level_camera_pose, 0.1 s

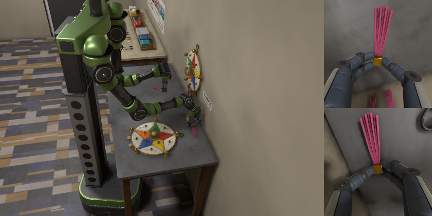R 263 1291 1368, 0 100 0, -99 0 -11, 12, tips 0 -16 145, 12 14 147, -12 13 147. L 70 1203 1657, 0 100 1, 23 -1 97, 12, tips 0 14 145, 12 -15 146, -12 -15 146. Base. Camera 2110, 2 64 77, 100 -4 0
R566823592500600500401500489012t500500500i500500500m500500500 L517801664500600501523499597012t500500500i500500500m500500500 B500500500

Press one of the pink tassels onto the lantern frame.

R565820592500600500401500489000t500509497i500490496m500492497 L518801664500600501523499597000t500486494i500511496m500514494
